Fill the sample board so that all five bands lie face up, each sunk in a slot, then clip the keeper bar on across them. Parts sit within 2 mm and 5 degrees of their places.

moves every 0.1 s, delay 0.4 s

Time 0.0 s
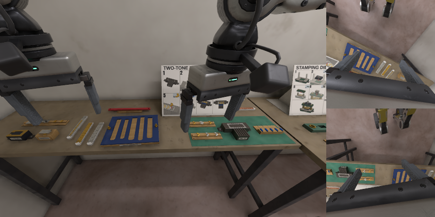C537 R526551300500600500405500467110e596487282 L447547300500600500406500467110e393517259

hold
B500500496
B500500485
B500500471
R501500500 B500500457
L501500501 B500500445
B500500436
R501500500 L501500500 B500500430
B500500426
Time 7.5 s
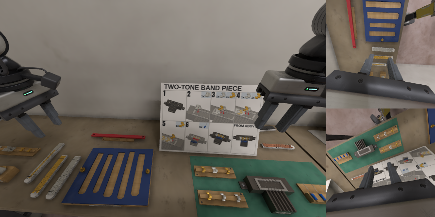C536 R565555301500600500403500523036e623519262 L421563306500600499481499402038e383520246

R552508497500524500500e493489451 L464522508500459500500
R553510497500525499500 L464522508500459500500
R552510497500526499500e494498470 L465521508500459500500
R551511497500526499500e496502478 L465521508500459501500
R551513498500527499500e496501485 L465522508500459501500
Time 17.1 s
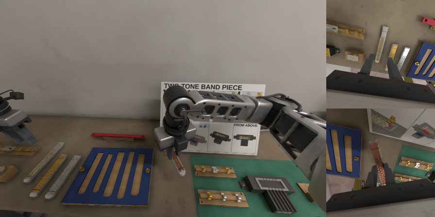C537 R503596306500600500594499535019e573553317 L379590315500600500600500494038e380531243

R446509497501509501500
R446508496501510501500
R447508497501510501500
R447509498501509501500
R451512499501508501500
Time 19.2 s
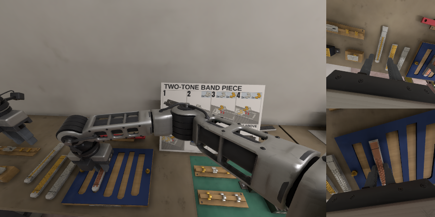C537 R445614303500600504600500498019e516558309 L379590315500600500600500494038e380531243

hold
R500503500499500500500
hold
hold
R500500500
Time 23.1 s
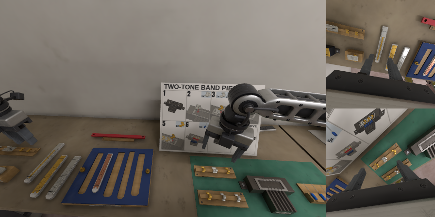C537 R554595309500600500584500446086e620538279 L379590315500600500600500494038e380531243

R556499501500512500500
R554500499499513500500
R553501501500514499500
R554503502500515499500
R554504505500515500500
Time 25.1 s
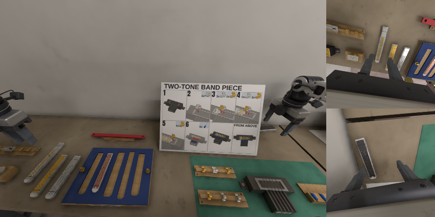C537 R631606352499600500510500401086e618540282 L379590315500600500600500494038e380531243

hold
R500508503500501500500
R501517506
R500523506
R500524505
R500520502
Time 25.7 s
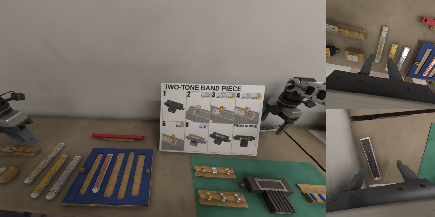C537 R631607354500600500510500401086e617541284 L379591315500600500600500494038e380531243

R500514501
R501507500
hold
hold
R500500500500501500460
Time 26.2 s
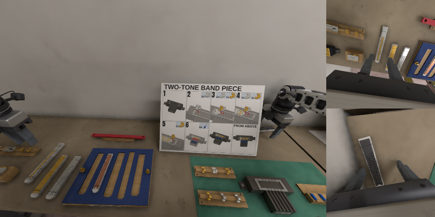C537 R631618356500600500509500400086e614545289 L379590315500600500600500494038e380531243

R500500500500501500460
R500500500500500500460
R500500500500500500460
R500500500500500500460
R500500500500500500490
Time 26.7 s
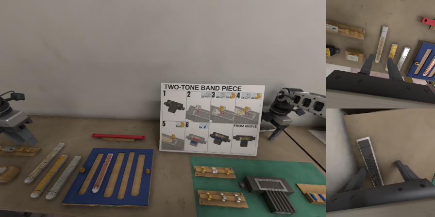C537 R631619356500600500509500400068e614546289 L379590315500600500600500494038e380531243

R500500500500500500490
R500500501500500500490
hold
hold
hold
hold
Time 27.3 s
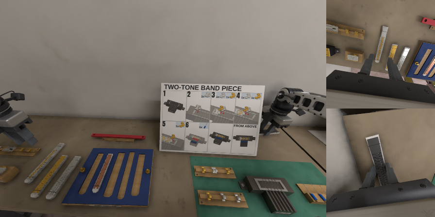C537 R631619356500600500509500400027e614546289 L379590315500600500600500494038e380531243

hold
R500487499
R500474496501499500500
R500465485501497500500
R500464472500495500500
R501470461500494500500
R501477453499493500500e518481452
R498481449499491501500e514483449
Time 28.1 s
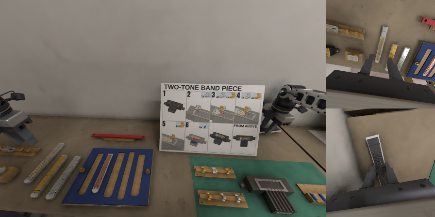C537 R631612355500600501510501401027e617542284 L379590315500600500600500494038e380531243

R492482449499490501500e509483449
R482485451500488501500e505484452
R473488455499487500500
R463491465499486500500
R455495474499486501500
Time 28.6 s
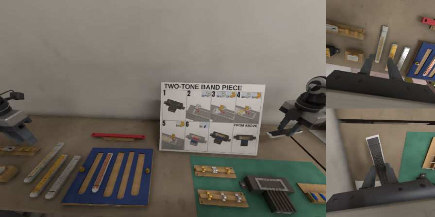C537 R631597332500600501523501403027e626530258 L379590315500600500600500494038e380531243

R449497482500486501500e499498490
R447497486500487501500e500502499
R446497490500487501500e501503508
R446498493499488501500e501504517
R446498496499488500500e502507525
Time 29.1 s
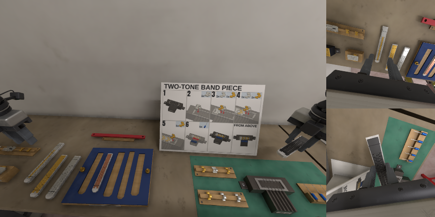C537 R613593313501600500546500411027e626525243 L379590315500600500600500494038e380531243

R447498497500488500500e500511532
R447498499500488501500
R446500499500489501500
R447501500500489500500
R448501500500489500500
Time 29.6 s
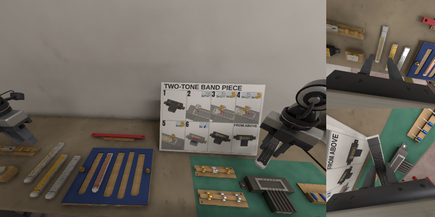C537 R584591309501600500565500424027e626529253 L379590315500600500600500494038e380531243

R448502499500489501500
R447502498500489501500
R446503498500489500500
R446503498500489500500
R446504498500490500500e452516548
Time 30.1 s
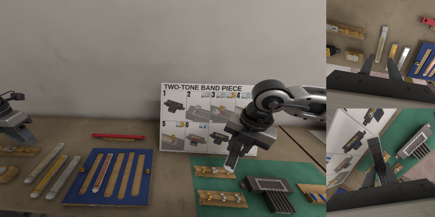C537 R555592308500600500580500440027e619538280 L379590315500600500600500494038e380531243

R446504497500490501500e449513542
R447504497500489501500e447511535
R448504497500489500500
R448505497501490500500
R448507497501491501500
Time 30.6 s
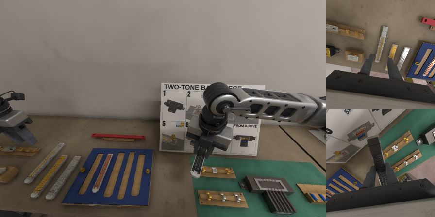C537 R527594307500600500590500456027e595549307 L379591315500600500600500494038e380531243

R447509498501491501500
R447511498501491501500
R447511499501491501500
R447511499501492500500
R448511500501492500500
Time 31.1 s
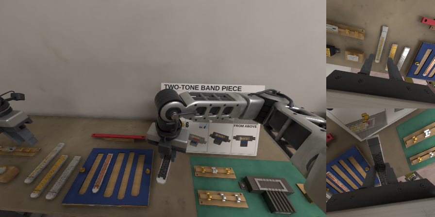C537 R498597305500600501597500474027e565554319 L379591315500600500600500494038e380531243

R449512501501492501500
R453513501501492501500
R460515501501493501500
R473518501501496501500
R487519501
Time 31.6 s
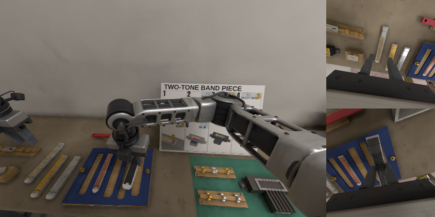C537 R470603304501600502599499489027e537556318 L379590315500600500600500494038e380531243

R496512500
R499504500500499500500
hold
R501500500500500500500
R501499501
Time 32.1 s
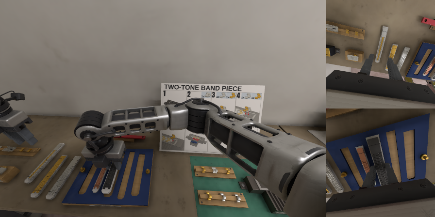C537 R455612304500600504600500497027e526558314 L379590315500600500600500494038e380531243

hold
R501501500
R503503499
R502504499
R501504499
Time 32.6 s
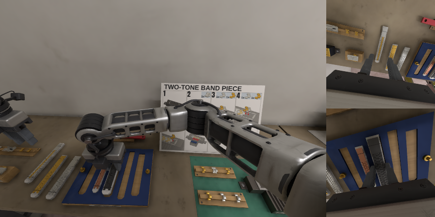C537 R455613304500600504600500498027e526558314 L379590315500600500600500494038e380531243

R500503498
R501502497499500500500
R501503497498500500500
R501504499496500500500
R501503499
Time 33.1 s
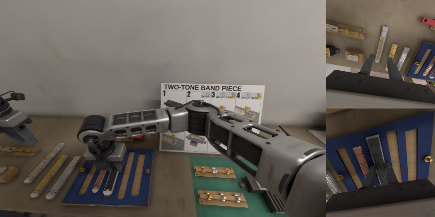C537 R456614304500600504600500498027e527559314 L379590315500600500600500494038e380531243

hold
hold
R500500500500500500500
hold
hold
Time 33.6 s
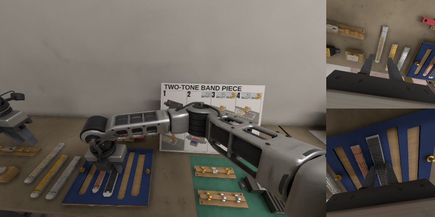C537 R456616303499600500600501498027e527560314 L379590315500600500600500494038e380531243

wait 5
R500500500500500500515
R500500500500500500512
hold
hold
R500497500 L500502500
R501487500 L500510500
R505476500500501499500 L500519500
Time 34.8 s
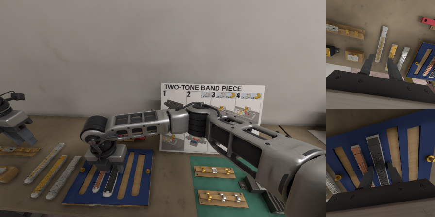C537 R456616303499600500600501498039e527560314 L379590315500600500600500494038e380531243

R515467501 L500527500
R525465503500500500500 L500530500
R537472504 L500526500
R546482505 L501518500
R551488505 L501509500
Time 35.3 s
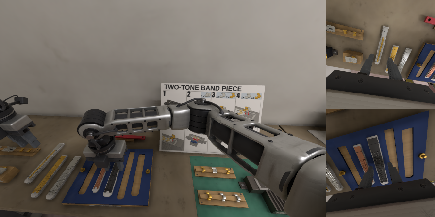C537 R459606303500600500600500497039e530556316 L379598315500600500600500494038e380534243

R551489505
R552489505
R553489505
R552489505
R551489505
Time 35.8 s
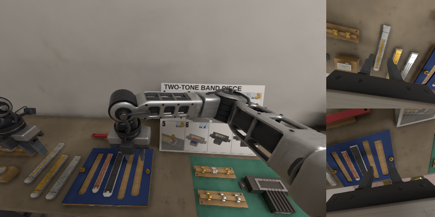C537 R482596306499600500600501498039e552552320 L379606315500600500600500494038e380538244

R551490505
R551490505
R550491506
R546493506
R536495504
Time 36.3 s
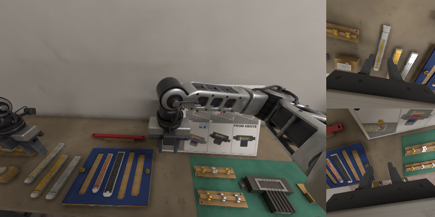C537 R510590309499600500600501498039e581549315 L379606315500600500600500494038e380538244

R525496502
R513497501
R504499501
hold
hold
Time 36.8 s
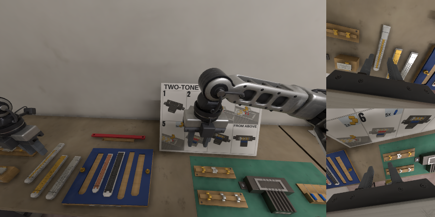C537 R531586311499600500600501498039e602544303 L379606315500600500600500494038e380537244

R500500500 L500510500
L501520500
L501526500
L500526500
L499520501
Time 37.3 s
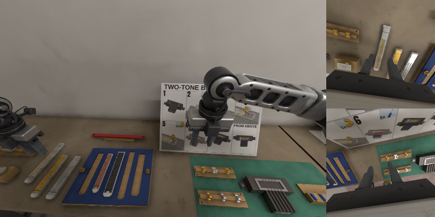C536 R532586312500600500600500498039e602544302 L379607315500600500600500494038e380538244

L499513501500501500500
L500506500
hold
hold
L499500500500500500462
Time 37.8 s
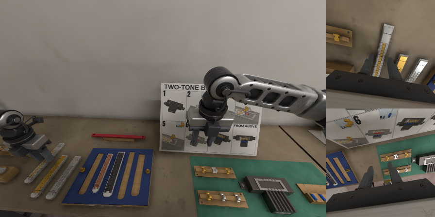C537 R532586312500600500600500498039e603544302 L379619315500600500600500493038e382543246

hold
hold
hold
hold
hold
L501487500
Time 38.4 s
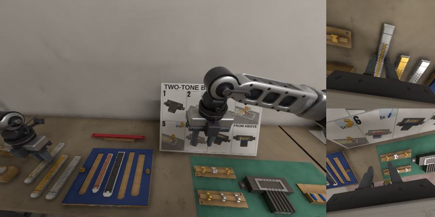C537 R532586312500600500600500498039e603544302 L379619315500600500600500493021e382543246

L504474500
L516468498
L531472496500499500500
L543482494
L550492492500499500500e500492501
L553498492e502494505
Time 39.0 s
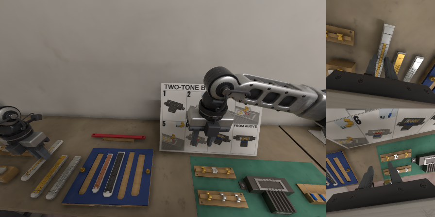C537 R532586312500600500600500498039e603544302 L382611315500600500600500493021e381540244

L553500492e504497508
L552501492501499499500e507499511
L552500493
L552499492500499500500
L553498492500499500500
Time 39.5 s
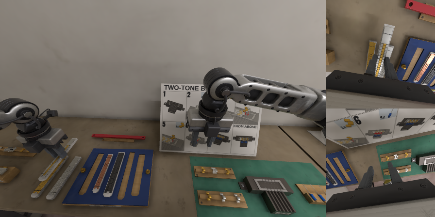C537 R532586312500600500600500498039e603544302 L408607311500600501600500495021e381537246

L552499492
L552499492
L552500492501499499500
L552501493e524499526
L548503494501499500500
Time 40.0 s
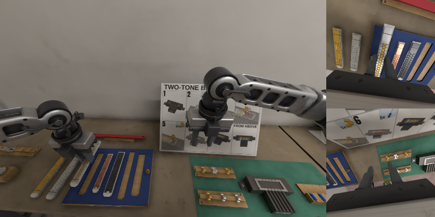C537 R532586312500600500600500498039e603544302 L436606307500600502600500497021e387536255

L542507495
L528514496
L514518498
L505512500
hold
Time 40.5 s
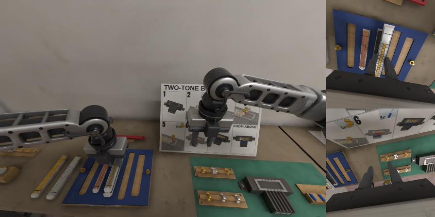C537 R532586312500600500600500498039e602544302 L462608304500600503600501498021e400537269

hold
hold
L500502500
L501505500
L501506500500499500500
L501505499
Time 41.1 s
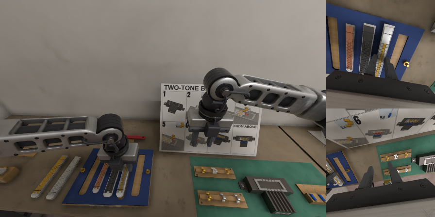C537 R532586312500600500600500498039e603544302 L466613304500600503600500498021e403541271

L500504498
L500504497499500500500
L500504498498500500500
L501504499497500500500
L501503499
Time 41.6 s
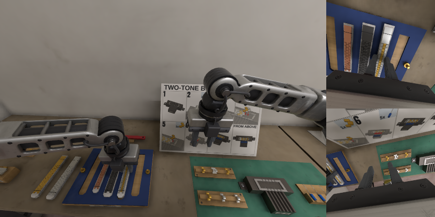C537 R532586312500600500600500498039e603544302 L467615303500600503600500499021e404542271

hold
hold
L500500500
hold
hold
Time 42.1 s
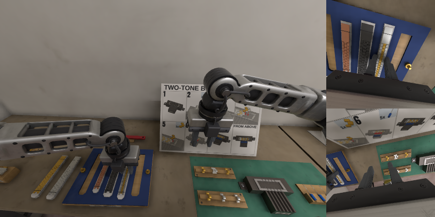C537 R532586312500600500600500498039e603544302 L467616303500600500600500499021e404543272

hold
L500500500500500500514
L500500500500500500512
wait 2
L500495500
L499484500499500500500
L493474501
L479469502
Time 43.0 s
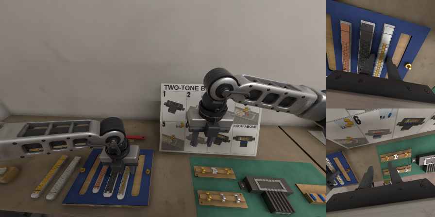C537 R532586312500600500600500498039e603544302 L467616303500600500600500499033e404543272

L464472503
L453484503
L447495502500501500507
L445499502
L445499502
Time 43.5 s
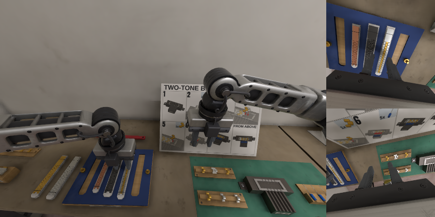C537 R532586312500600500600500498039e603544302 L460605303500600500600500499033e397536267

L445500502
L445501502e483497472
L445501502
L445501502
L446502502
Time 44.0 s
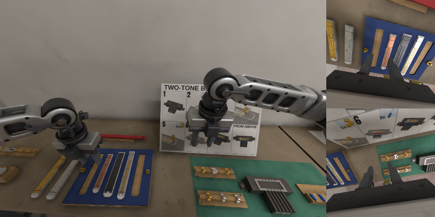C537 R532586312500600500600500498039e603544302 L432602304500600500600500498040e384536250

L452504502
L465509502
L479511502
L491507501
hold
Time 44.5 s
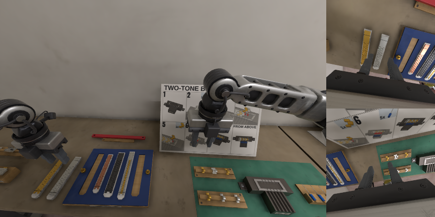C537 R532587312500600500600500498039e603544302 L403604305500600500600500498040e378536238

L500500500
hold
Re499505501 L499504501500501500500e500506500
L499512502
L498520502
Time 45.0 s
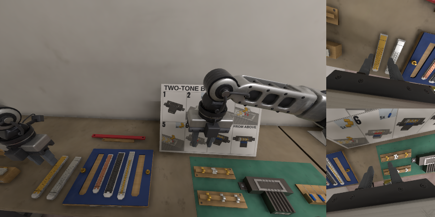C537 R532587312500600500600500498039e603545302 L395607306500600500600500498040e378538237

L497524502
L497525501
L499519501
L500512501
hold
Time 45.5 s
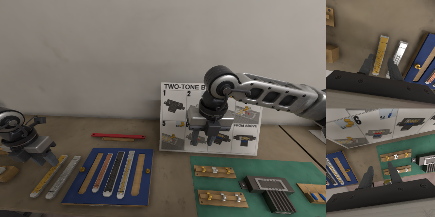C537 R532585312500600500600500498039e602544302 L394613306500600500600500497040e378540239

hold
L500500500501500500460
hold
L500500500500500500500
hold
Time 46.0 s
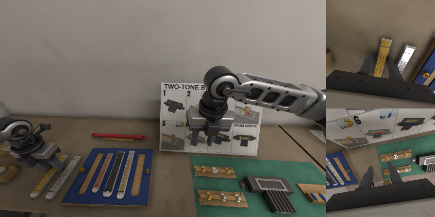C537 R532585312500600500600500498039e602544302 L393619307500600500600500497040e379543240

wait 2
L501488500
L503476501
L514469502
L528471502
L541481502501499500500
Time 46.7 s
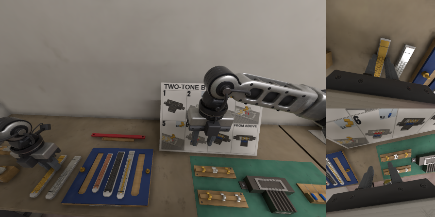C537 R532585312500600500600500498039e602544302 L394618307500600500600500497023e378542239

L549493502
L551500502501500500500e509497520
L550502503502500500500
L546504502
L539508501501499499500
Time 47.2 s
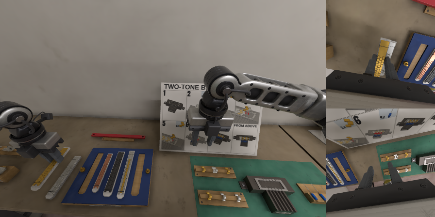C537 R532585312500600500600500498039e602544302 L407606308500600502600500498023e380538243

L526513501
L514514500
L505510500
hold
hold
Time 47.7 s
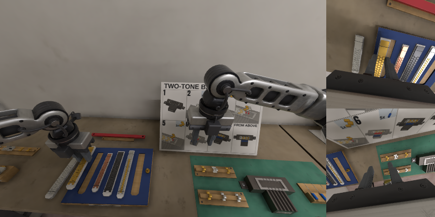C537 R532585312500600500600500498039e602544302 L431608309500600504600500499023e386539253

hold
L500501499
L501503498500501500500
L501505498
L501505499
L500504498
